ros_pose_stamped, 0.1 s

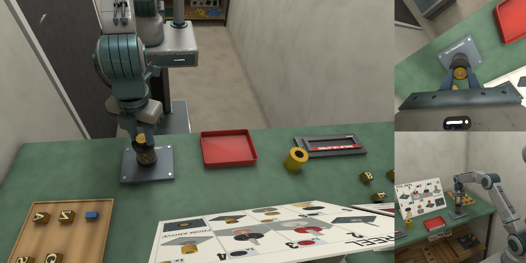R 700 0 128, 0 0 -100, 43 90 0, 31. Camera 1046 75 562, -63 12 -77, 13 99 4
pose: {position: {x: 0.7000, y: 0.0001, z: 0.1281}, orientation: {x: 0.220, y: 0.976, z: -0.002, w: 0.001}}
gripper: {position: 0.0309}

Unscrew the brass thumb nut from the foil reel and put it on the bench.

pose: {position: {x: 0.7000, y: 0.0020, z: 0.1280}, orientation: {x: 0.281, y: 0.960, z: -0.002, w: 0.001}}
gripper: {position: 0.0459}
